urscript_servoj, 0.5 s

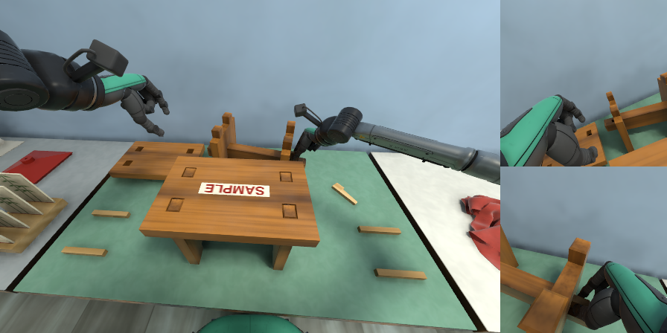R joints 82 52 -85 100 -127 55 -98, 590 -156 939, 6 37 -92, 96 -28 -5, 3, tips 16 30 124, 17 50 125, 7 45 63, -10 43 56, -22 42 51. L joints 94 79 -72 134 62 -62 65, 476 195 1131, 30 -24 -93, -95 -1 -30, 29, tips 15 -16 125, 15 -77 125, 6 -43 74, -10 -40 66, -21 -39 60. Torso joints 273. Base. Head 0 39. Camera 124 0 1331, 72 0 -70, 0 -100 0
servoj([1.4256, 0.9123, -1.4856, 1.7444, -2.2101, 0.9589, -1.7119]) # right
rq_move(248) # right
set_thumb([0.016, 0.030, 0.124]) # right
set_index([0.017, 0.050, 0.125]) # right
set_middle([0.007, 0.045, 0.063]) # right
set_ring([-0.010, 0.043, 0.056]) # right
set_little([-0.022, 0.042, 0.051]) # right
servoj([1.6450, 1.3840, -1.2561, 2.3389, 1.0759, -1.0802, 1.1424]) # left
rq_move(177) # left
set_thumb([0.015, -0.016, 0.125]) # left
set_index([0.015, -0.077, 0.125]) # left
set_middle([0.006, -0.043, 0.074]) # left
set_ring([-0.010, -0.040, 0.066]) # left
set_little([-0.021, -0.039, 0.060]) # left
set_torso([0.273])
set_base([0.000, 0.000, 0.0000])
set_head([0.0005, 0.6819])

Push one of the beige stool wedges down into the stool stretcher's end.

servoj([1.4168, 0.9065, -1.4947, 1.7422, -2.2200, 0.9590, -1.7046]) # right
rq_move(237) # right
set_thumb([0.016, 0.027, 0.125]) # right
set_index([0.017, 0.054, 0.125]) # right
set_middle([0.007, 0.044, 0.063]) # right
set_little([-0.021, 0.041, 0.051]) # right
servoj([1.6464, 1.3844, -1.2551, 2.3387, 1.0779, -1.0808, 1.1413]) # left
rq_move(176) # left
set_thumb([0.015, -0.017, 0.124]) # left
set_index([0.015, -0.078, 0.125]) # left
set_little([-0.021, -0.038, 0.059]) # left
